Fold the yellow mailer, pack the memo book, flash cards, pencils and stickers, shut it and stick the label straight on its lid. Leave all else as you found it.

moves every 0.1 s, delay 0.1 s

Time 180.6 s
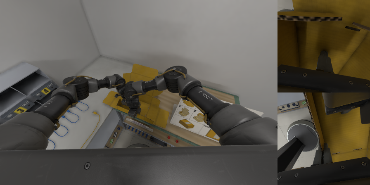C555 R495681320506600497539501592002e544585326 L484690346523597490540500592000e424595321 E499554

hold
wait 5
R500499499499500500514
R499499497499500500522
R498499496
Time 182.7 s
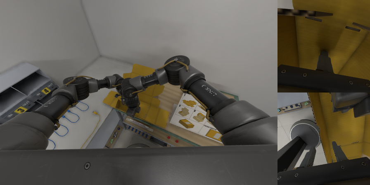C554 R495668315505600498539500592035e546573330 L484690347523597490540500592000e425595322 E499554

R523499483501500504492
R523499482501500504500
R523500483501500503492
R523499483501500503500
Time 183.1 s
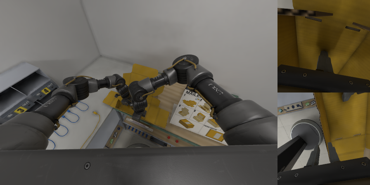C554 R504667308499600500539501592018e556574332 L484690347523597490540500592000e424595322 E499554

R523499483501500503492
R522499483501500504500e521502501
R522500483501500504492
R522500483501500504500
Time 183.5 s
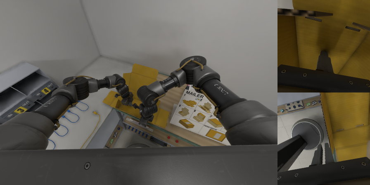C554 R513667301494600502539501592001e564575332 L484690347523597490540500592000e424595322 E499554

R520500484501500503500
R513500489
hold
hold
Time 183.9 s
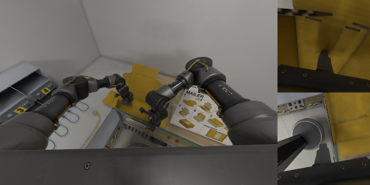C554 R519666296490599503539501592000e568577332 L484690347523597490540500592000e424595322 E499554

L499506500
hold
R500501501 L499507500
R500502501
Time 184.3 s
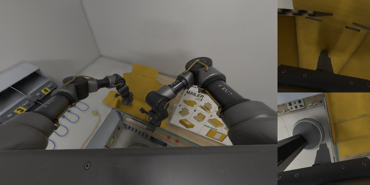C554 R519666296491600503539501592000e568577332 L484690347523597490540500592000e424595322 E499554

R501509501
R502516502
R502520502500500501500
R502521502
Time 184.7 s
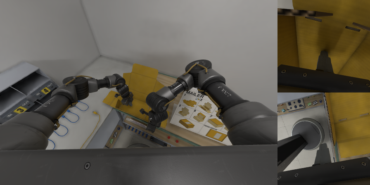C554 R520671296490599503539501592000e571581330 L484690347523597490540500592000e424595322 E499554

R502521503
R501521503
R500521503
R501519502
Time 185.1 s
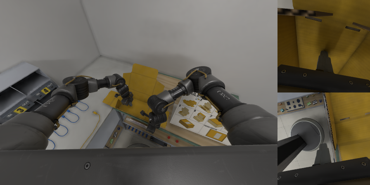C554 R520679297490599503539501592000e574588328 L484690347523597490540500592000e424595322 E499554

R501513501
hold
hold
hold
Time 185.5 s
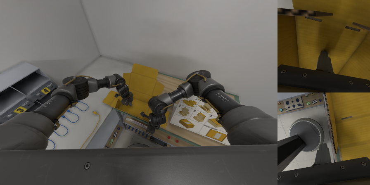C554 R520683297490599503539501592000e575591327 L484690347523597490540500592000e424595322 E499554

hold
hold
R499500502
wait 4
R501501503
R502500506
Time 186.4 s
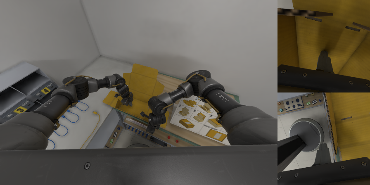C554 R520682297490599503539501592000e575591327 L484690347523597490540500592000e424595322 E499554

R502500507501500499500e501494501
R503500508
R503500507
R504500506
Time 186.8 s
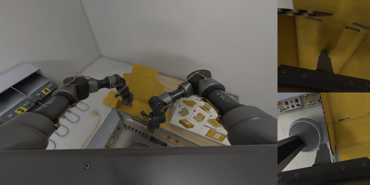C554 R521684299491599504539500592000e576590327 L484691347523597490540500592000e425595322 E499554

R504500507
R504500507
R504500507
R503500507
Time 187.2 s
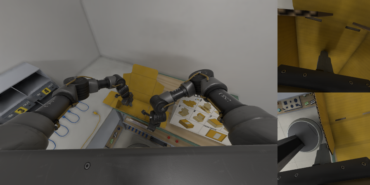C554 R523683301491599504539500592000e578589327 L484691347523597490540500592000e425595322 E499554

R503500507
R502500507
R503499507
R502499507
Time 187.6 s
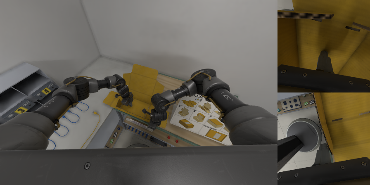C554 R524683303491599504539500592000e580589327 L484691347523597490540500592000e425595322 E499554

R502499508
R502500508
R502500508
R501500507
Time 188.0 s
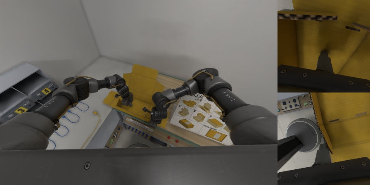C554 R525683306491599504539500592000e582587327 L484691347523597490540500592000e425595322 E499554

R501499508
R501499508
R501499508
R501500508
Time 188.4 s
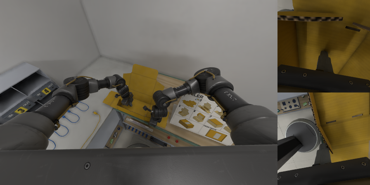C554 R525682308491599504539500592000e583586327 L484691347523597490540500592000e425595322 E499554

R501500508
R500499508
R500499508
R499499508
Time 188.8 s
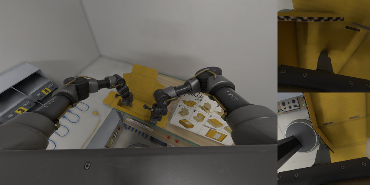C554 R525682311491599504539500592000e584586327 L484691347523597490540500592000e425595322 E499554

R499500508
R498500508
R498499508
R498499508
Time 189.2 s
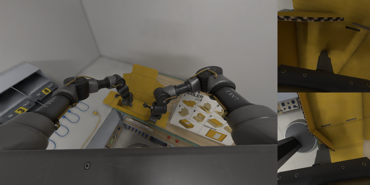C554 R525682313491599504539500592000e584585328 L484691347523597490540500592000e425595322 E499554

R498499508
R497500507e497496503
R496500506
R496501506
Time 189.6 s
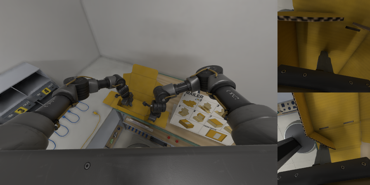C554 R524681316491599504539500592000e582583328 L484690347523597490540500592000e424595322 E499554

R496501506
R497501507
R496501507
R496500507
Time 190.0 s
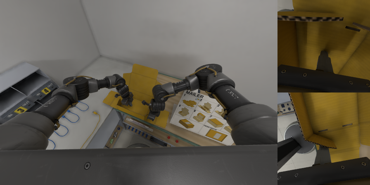C554 R523681318491599504539500592000e581583329 L484690347523597490540500592000e424595322 E499554

R496500506
R496500506
R495501506
R495500506
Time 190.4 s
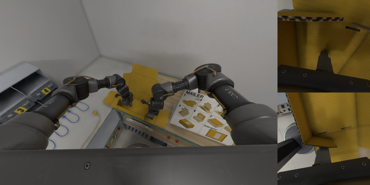C554 R521681320491599504539500592000e580583329 L484690347523597490540500592000e424595322 E499554

R496500506
R496500507
R496501507
R495501506
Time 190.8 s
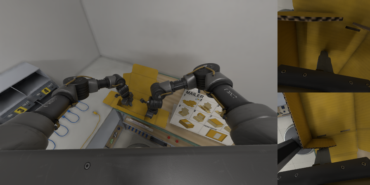C554 R520681322491599504539500592000e579582329 L484690347523597490540500592000e424595322 E499554

R495501506
R495501506
R495501505
R495500505
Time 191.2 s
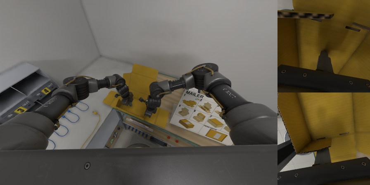C554 R518681323491599504539500592000e577582329 L484690347523597490540500592000e424595322 E499554

R495500505
R494501505
R494501504
R494501503
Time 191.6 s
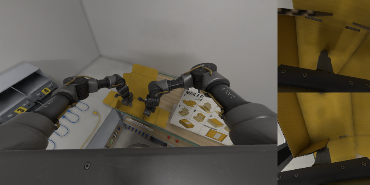C554 R516681325491599504539500592000e575582330 L484690347523597490540500592000e424595322 E499554

R494501503
R493502503
R493502502
R493502502
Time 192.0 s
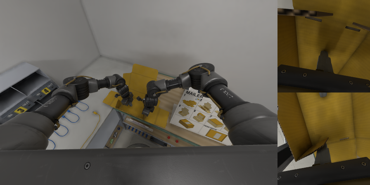C554 R513681325491599504539500592000e573583330 L484690347523597490540500592000e424595322 E499554

R493502501
R493502501
R493502501
R493502501
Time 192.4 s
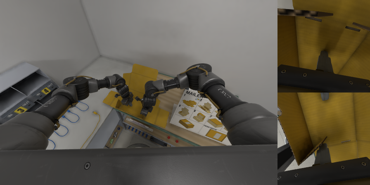C554 R511682325491599504539500592000e570584330 L484690347523597490540500592000e424595322 E499554

R494501500
R494501500
R493501500
R493502500e492498501
